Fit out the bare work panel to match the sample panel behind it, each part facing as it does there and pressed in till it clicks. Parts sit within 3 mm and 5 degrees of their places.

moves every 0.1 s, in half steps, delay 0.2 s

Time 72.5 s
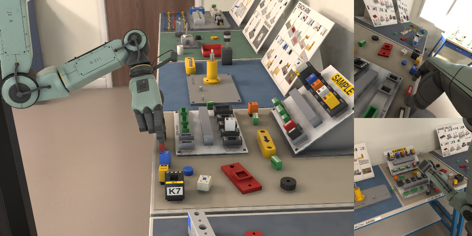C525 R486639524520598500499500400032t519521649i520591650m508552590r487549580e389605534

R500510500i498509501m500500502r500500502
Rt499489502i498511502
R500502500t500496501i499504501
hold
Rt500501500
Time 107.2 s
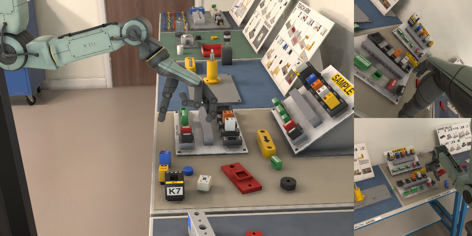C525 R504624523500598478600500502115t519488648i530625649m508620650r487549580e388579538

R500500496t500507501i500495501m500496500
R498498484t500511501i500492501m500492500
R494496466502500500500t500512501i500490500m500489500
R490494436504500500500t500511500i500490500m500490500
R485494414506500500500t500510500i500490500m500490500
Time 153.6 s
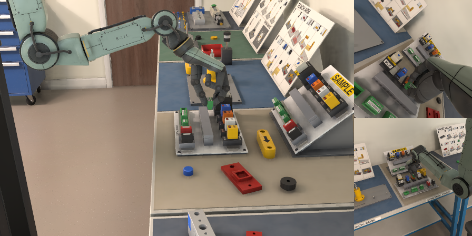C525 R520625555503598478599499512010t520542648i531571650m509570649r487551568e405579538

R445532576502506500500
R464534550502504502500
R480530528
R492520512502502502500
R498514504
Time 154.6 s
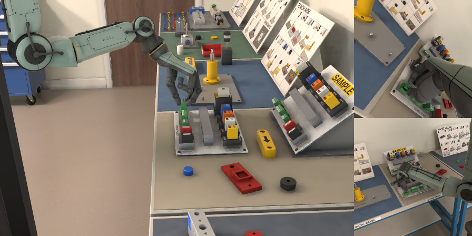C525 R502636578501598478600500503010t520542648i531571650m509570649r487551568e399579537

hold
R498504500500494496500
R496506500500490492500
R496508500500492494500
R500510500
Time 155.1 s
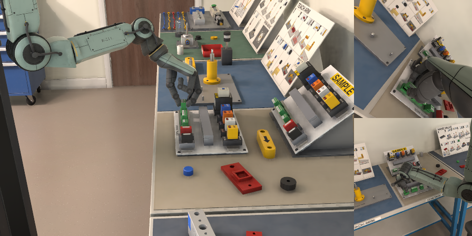C525 R502637578503598478600498506010t520542648i531571650m509570649r487551568e398579537

R500516500
R500520500
R498528500500500500500
R498536500t504534485m498484492r500501499
R498534500
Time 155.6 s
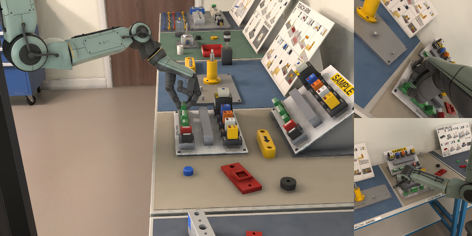C525 R502639578507597479600495508009t520542648i530570649m509570649r487551568e397579535

Rt505535484m498483492
hold
R498524498
R498514500
R498504500
R498502500
hold
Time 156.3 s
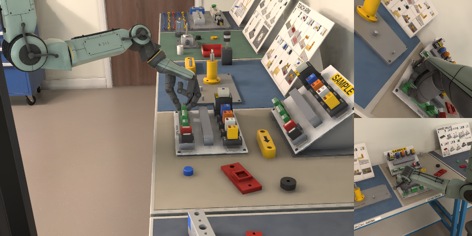C525 R502640578507597479600495508009t519542648i530571649m508570649r487552567e397579536

hold
Rt502518494i499491497m499491496
R498502500t500499500i500499500m500499500
R498500500i500501500m500501500
R498498500
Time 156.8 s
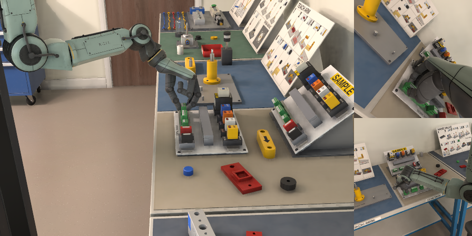C525 R502640578507597479600495508010t519542648i530571649m508570649r487552567e397579535

R498488500t500500499i500500499m500500499
R498472500t500499500i500500499m500500499
R498442500t500496500i500504500m500503499
R498414500502500500500i499504500m500504500
R500396500506500502500t500497500i500503500r500498505
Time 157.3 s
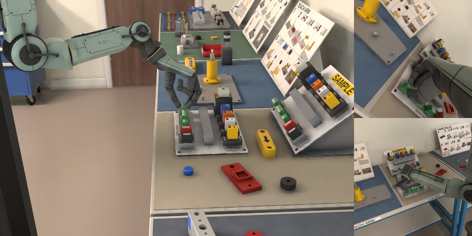C525 R502637578506597479600495509015t519539647i531573649m508573649r487552567e396579535

R500386498510500504500t500498501m500502501r500497507
R502380498514500506500i501500501r500498509
R502382498516500506500r500499507
R502398496516500506500r500500505
R504420496516500506500
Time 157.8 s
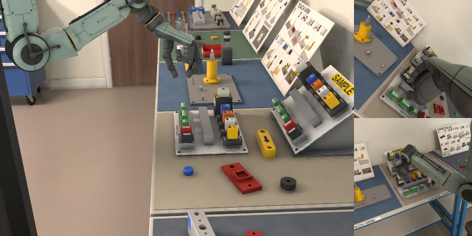C525 R502608579505599486600496508023t519535648i531577650m508577650r487549574e399579537

R504446498512500504500
R502468498506500502500
R500486498502502502500
hold
hold
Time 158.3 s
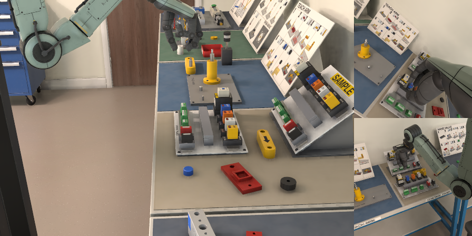C525 R502589578501600499600499509024t519535649i531577650m508577650r487549579e406579540

R500500500
hold
hold
hold
hold
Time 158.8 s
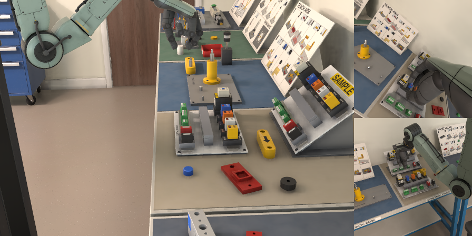C525 R502589578501600499600499508024t519535649i531577650m508577650r487549579e406579540

hold
hold
hold
hold
hold
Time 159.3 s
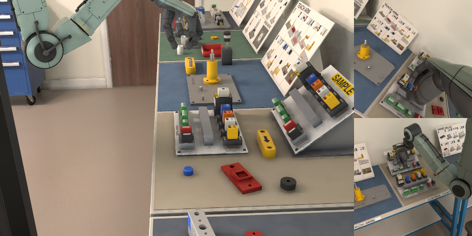C525 R502589578501600499600499508024t519535649i531577650m508577650r487549579e406579541

done
